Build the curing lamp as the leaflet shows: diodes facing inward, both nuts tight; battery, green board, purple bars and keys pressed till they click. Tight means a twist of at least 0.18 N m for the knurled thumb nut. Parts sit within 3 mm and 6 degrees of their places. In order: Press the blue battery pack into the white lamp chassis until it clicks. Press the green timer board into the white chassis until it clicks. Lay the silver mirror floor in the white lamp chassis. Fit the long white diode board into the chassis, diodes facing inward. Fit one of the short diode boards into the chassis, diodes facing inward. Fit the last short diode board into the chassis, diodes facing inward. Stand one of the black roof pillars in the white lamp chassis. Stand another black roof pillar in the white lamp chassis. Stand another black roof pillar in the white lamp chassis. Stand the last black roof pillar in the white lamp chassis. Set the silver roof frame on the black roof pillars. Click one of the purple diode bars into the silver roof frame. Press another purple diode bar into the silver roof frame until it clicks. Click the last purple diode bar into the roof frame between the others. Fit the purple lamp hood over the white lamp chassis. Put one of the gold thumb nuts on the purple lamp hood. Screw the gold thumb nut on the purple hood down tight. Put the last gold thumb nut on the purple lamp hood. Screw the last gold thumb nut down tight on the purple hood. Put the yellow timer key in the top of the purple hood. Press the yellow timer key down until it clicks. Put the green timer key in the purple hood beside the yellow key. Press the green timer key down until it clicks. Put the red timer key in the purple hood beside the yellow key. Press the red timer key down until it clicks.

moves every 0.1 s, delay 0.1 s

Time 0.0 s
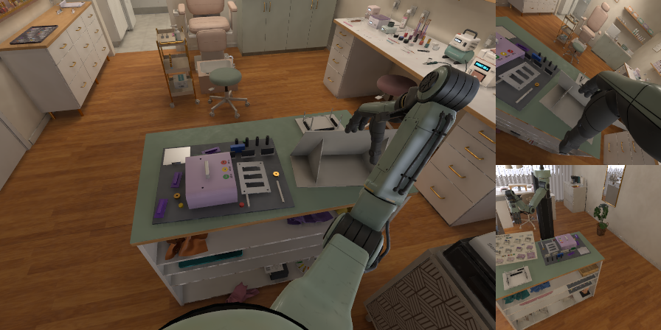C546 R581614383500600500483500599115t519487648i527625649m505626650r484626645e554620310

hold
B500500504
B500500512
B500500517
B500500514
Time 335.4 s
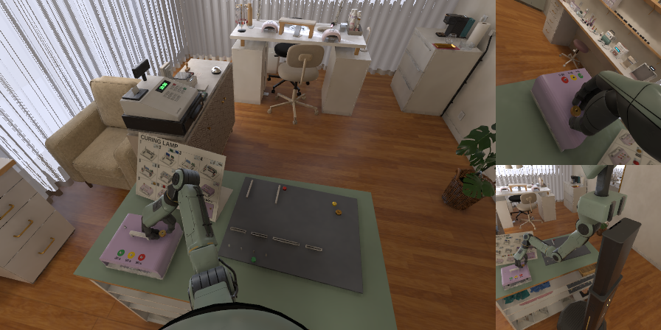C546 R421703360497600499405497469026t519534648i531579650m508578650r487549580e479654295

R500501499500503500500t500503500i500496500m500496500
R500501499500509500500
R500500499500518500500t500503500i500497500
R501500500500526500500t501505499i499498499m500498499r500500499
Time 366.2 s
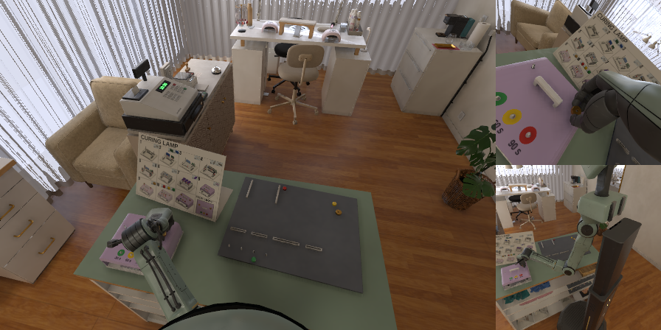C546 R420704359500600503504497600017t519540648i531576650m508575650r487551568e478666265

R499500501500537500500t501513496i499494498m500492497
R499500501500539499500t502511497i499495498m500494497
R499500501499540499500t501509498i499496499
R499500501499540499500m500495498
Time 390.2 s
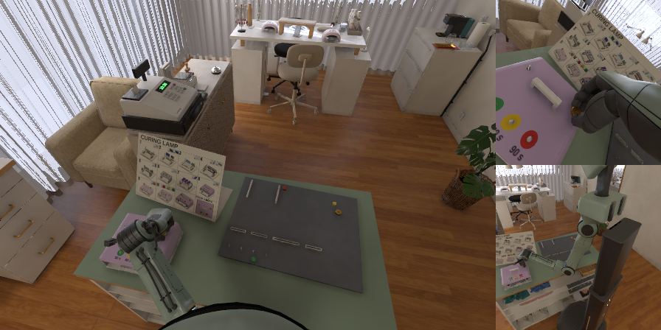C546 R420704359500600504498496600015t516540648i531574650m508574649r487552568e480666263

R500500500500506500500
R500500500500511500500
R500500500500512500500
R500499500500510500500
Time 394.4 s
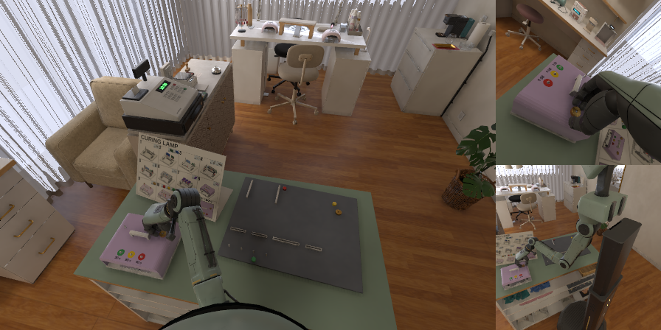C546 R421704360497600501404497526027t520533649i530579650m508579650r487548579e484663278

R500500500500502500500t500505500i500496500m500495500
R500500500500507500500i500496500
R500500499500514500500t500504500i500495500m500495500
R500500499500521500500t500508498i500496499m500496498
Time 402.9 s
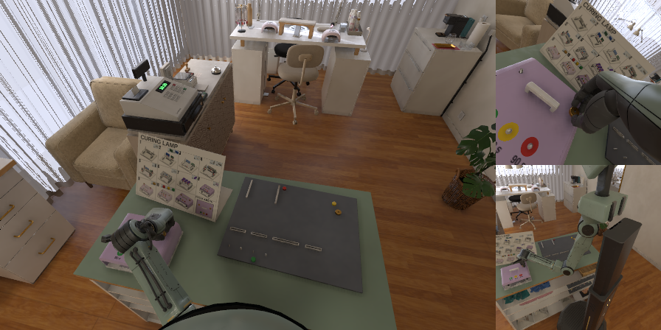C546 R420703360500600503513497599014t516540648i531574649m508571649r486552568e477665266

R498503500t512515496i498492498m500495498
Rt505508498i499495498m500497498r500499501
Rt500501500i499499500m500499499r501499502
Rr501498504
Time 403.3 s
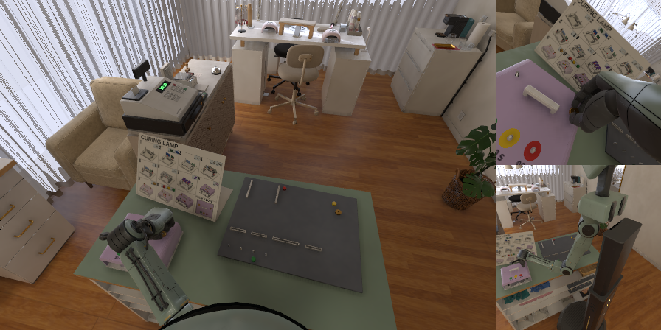C546 R420703360500600504516496599012t522541648i531573649m508572649r486551568e477665266

Rt500502500r500498504
R499504500499501499500r500499504
R499505500499506499500
R499505500500510500500t501503499i500498499r500500502
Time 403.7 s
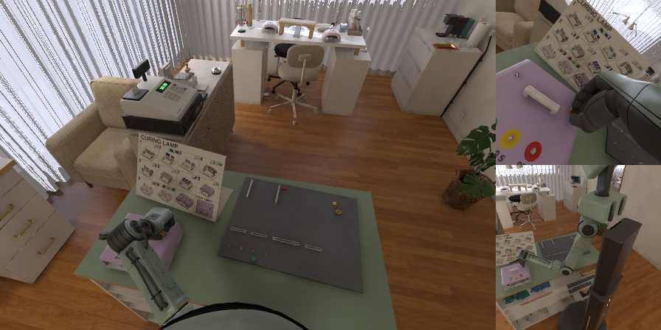C546 R420703360500600503518497598014t520540648i530573650m508573649r486550573e476665267

R499505500500511500500t501503499
R499505500499510499500
hold
Rr500500501
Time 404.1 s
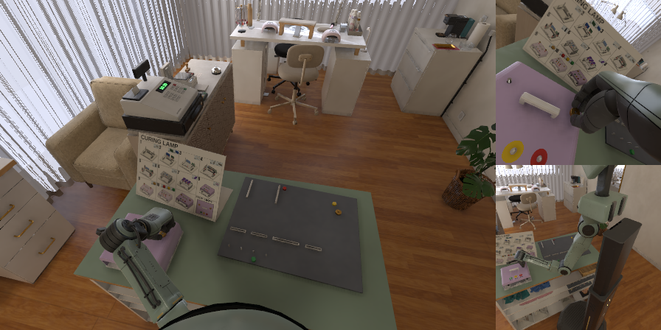C546 R420703360501600503533496594014t518540648i530572649m508573649r486549574e473663268

R500504499500500500500
hold
hold
R500505500499498500500t503502500
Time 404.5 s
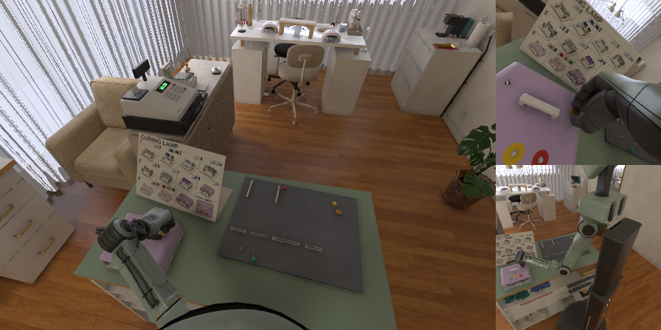C546 R420703360501600504533496594014t518540648i530573649m508573649r486549575e473664268

R500505500499495500500t501501500i500499500m500499500
R501504500499487500500t500499500i500501500m500501500
R501504500500479500500
R501505499500473500500t500499500i500501500m500502500
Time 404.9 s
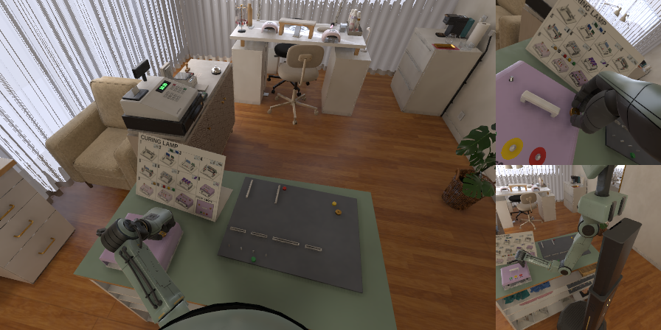C546 R420703360500600503519497598015t519539648i530573649m508573649r486549575e477665266

R501504499500469499500t500499500i500502500m500502500
R501503500500468500500t499498500i500502500m500503500
R501502500500469501500
R502501500500470501500
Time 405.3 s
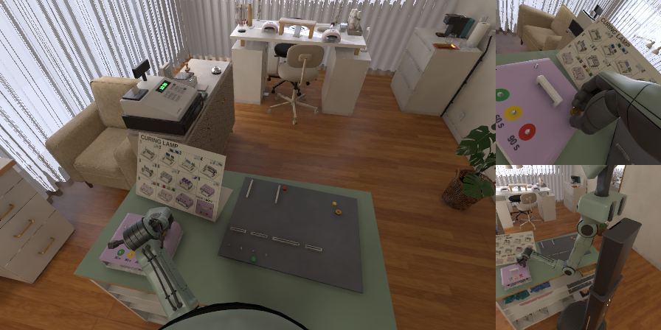C546 R420704360500600503474497596021t519536648i530576649m508577649r486549575e484667263

R501500501500470500500
R501500501500470500500t500501500
R501500501500470501500
R501500501499469501500
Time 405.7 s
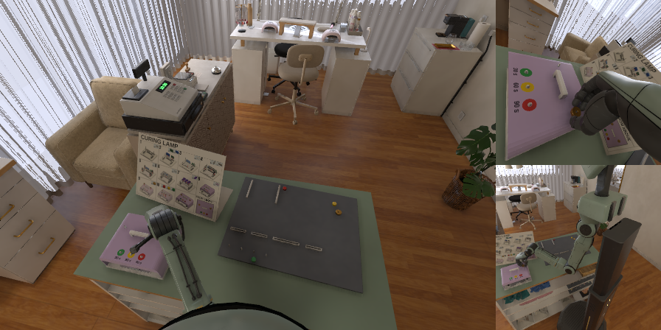C546 R420704360498600503434497575022t518536648i530576649m508577649r486549575e486666266

R501501501499468500500
R501500501500467500500i500499500
R501499501500470501500
R501499501499482501500
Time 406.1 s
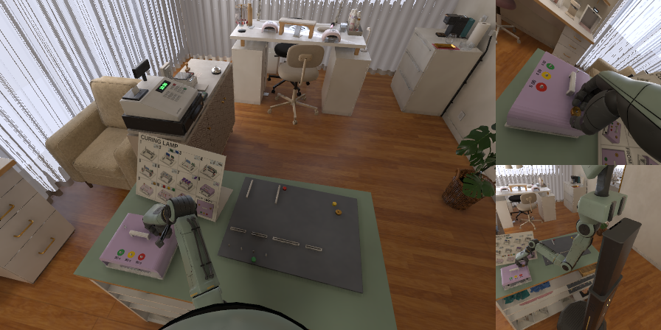C546 R421704360497600502407497536022t518536648i530577649m508577649r486549575e485663276

hold
hold
R500500499500502500500t502499501i500501501m501501501r500499505
R500500500500505500500t502502501m501498501
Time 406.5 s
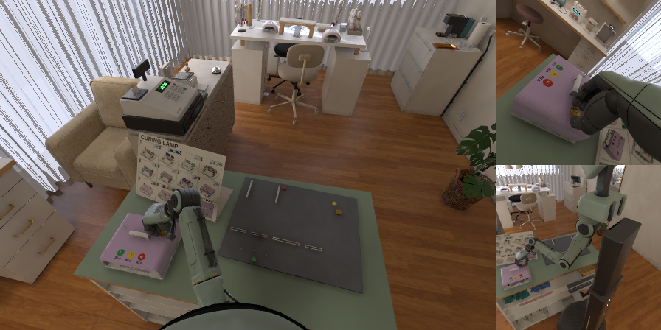C546 R421704360497600501404497527022t518536648i531577650m508577649r486549575e484663277

R500500500500512500500t501503501m500496501
R500500500500520500500t500504500i500501500m500495500r500500501
R499500498500527500500t501507498i500495499m500497499r500500499
R499500498500531500500t503520493i499488497m499493496r500500497
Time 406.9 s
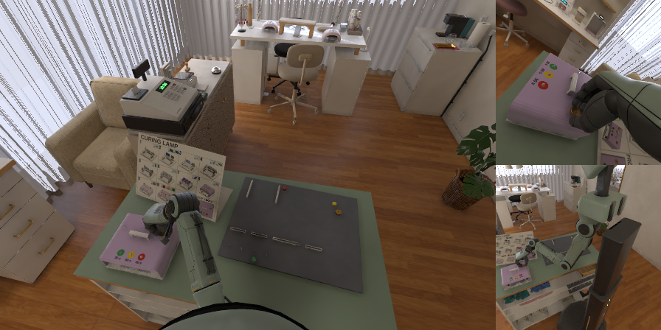C546 R421704360497600501412497548020t519537649i531578650m508575650r486548580e485665270

R499500498501531500500t504529489i498484495m499488494r500500496
R499500499501531499500t505525491i498487496m499488494
R498500500501531499500m500488495r500500496
R499500500501531500500t509522492
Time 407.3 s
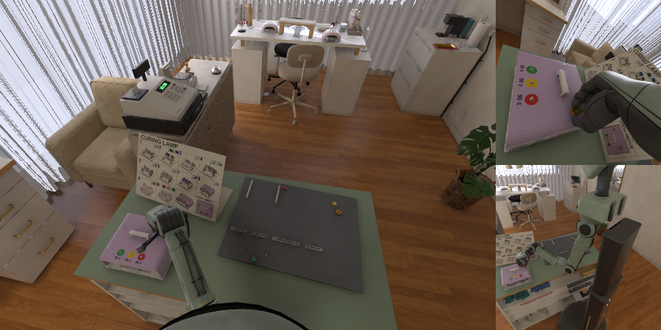C546 R421704359498600502444497583015t514541647i532574650m508574649r486548576e485667264

R499500500500530500500t511521493i497489497m500489496r500500497
R499500500500531500500t513520494i497490497m499490496r500501497
R498499499500530500500t514518495r500501497
R497499499500519499500t515517495m499494497r500501497
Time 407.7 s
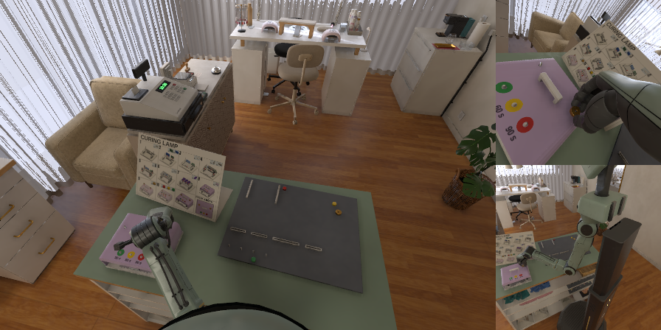C546 R421704359499600503488497599013t512541647i531575650m508571648r486549572e481666263

R497500500500507499500t515514496i498490497m500497499r500501497
Rt514513496r500501497
Rt514513497m500497499r500501498
Rr500502499
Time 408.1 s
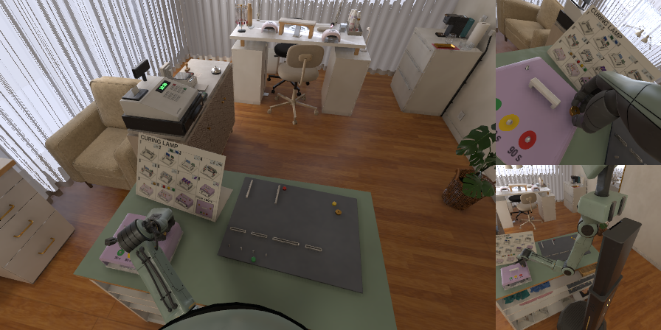C546 R421704360500600503499497600015t516540648i531575650m508572649r486550568e480666264

hold
R497500500500501500500
R497500500500505500500
R497501500500510500500t510514496i498491497m500497499
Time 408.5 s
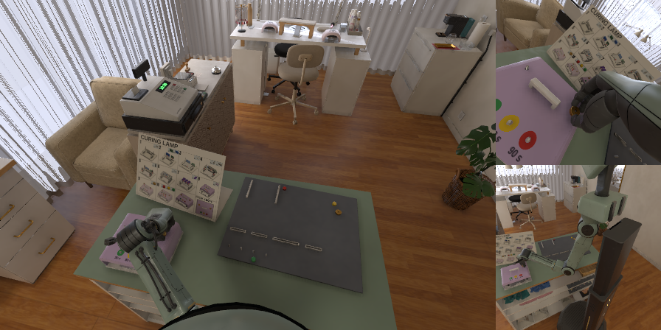C546 R420704360500600503503497600016t517539648i531575650m507572649r486552568e479666264

R497501500500511500500
R497500500500510500500t510514496m500497499
Rt508514496
R499500500500502500500t506516495i498491497m500494498
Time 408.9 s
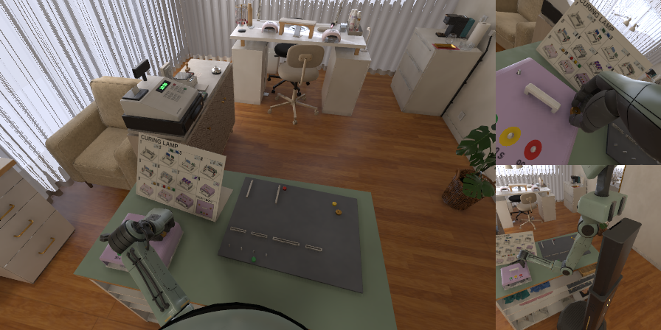C546 R420704359501600504516496599017t521539649i531574650m507574649r486552568e477665265

Rt505517495i498490497
hold
hold
R499500501499506500500
R499500501499511500500
